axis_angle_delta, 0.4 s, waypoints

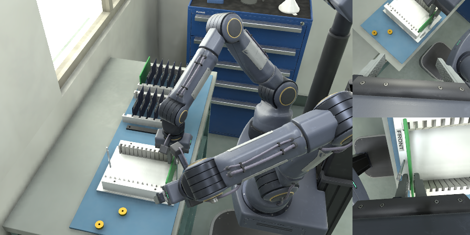R 381 106 93, 0 0 -100, 100 -1 0, 12. L 310 352 272, 33 -42 -85, -79 -61 0, 110. Base. Camera 197 908 1058, 16 -72 -68, -98 -22 0

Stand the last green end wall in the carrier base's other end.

right position: 0.7 -1.6 5.3; gripper: 2.0
left position: 0.0 0.0 0.0; rotation: 0.99 -0.16 -0.03 0.1
base: 0.0 0.0 0.0
